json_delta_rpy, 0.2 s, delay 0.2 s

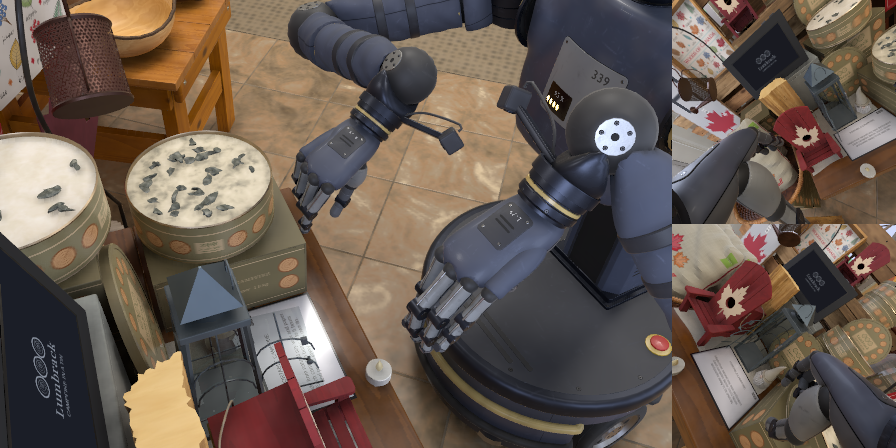R 509 -35 648, 25 -9 -96, 91 35 21, 30, tips 15 15 125, 15 76 126, 6 44 74, -10 40 66, -21 39 60. L 480 235 758, 0 0 -100, -100 0 0, 96, tips 15 12 123, 21 -106 124, 4 -106 125, -13 -107 122, -28 -104 102. Camera 795 545 1302, -33 -61 -72, -89 45 2

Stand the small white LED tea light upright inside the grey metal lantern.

{"right": {"position": {"x": -0.4, "y": 2.6, "z": -2.6}, "rotation": {"roll": -0.5, "pitch": -0.4, "yaw": 0.4}, "grip": 0.10, "thumb": {"thumb_x": 0.8, "thumb_y": 9.2, "thumb_z": -3.0}, "index": {"index_x": 2.1, "index_y": -16.3, "index_z": -4.0}, "middle": {"middle_x": 0.0, "middle_y": 0.2, "middle_z": -1.3}, "ring": {"ring_x": 0.3, "ring_y": -0.5, "ring_z": -1.4}, "little": {"little_x": -0.9, "little_y": 0.0, "little_z": -1.5}}}
